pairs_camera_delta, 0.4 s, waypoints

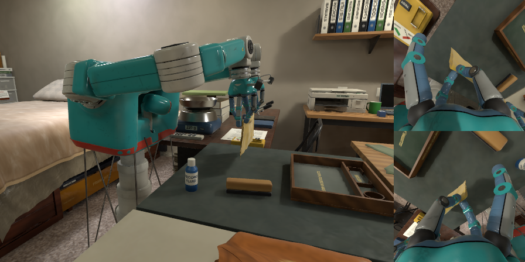R 148 -36 765, 11 98 18, -92 3 39, 0, tips 0 -5 124, 75 0 122, 0 8 124, -75 0 122. L 224 -81 950, 11 98 19, 92 -3 -40, 0, tips 0 1 122, 76 0 122, 0 -12 121, -75 0 122. Base. Camera 1095, 0 -97 -23

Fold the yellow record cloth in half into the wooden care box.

R: position x=+9 y=+2 z=-17 rotation rx=-0.4 ry=+0.3 rz=-1.7 thumb thumb_x=+0 thumb_y=+11 thumb_z=-6 index index_x=+1 index_y=+0 index_z=+0 middle middle_x=+0 middle_y=-14 middle_z=-8 ring ring_x=+0 ring_y=+0 ring_z=+0 | L: position x=+9 y=+2 z=-18 rotation rx=-0.8 ry=+0.0 rz=-1.6 thumb thumb_x=+0 thumb_y=-6 thumb_z=-3 index index_x=+0 index_y=+0 index_z=+0 middle middle_x=+0 middle_y=+9 middle_z=-5 ring ring_x=+0 ring_y=+0 ring_z=+0 | base forward=+0 left=+0 turn_left=+0.0
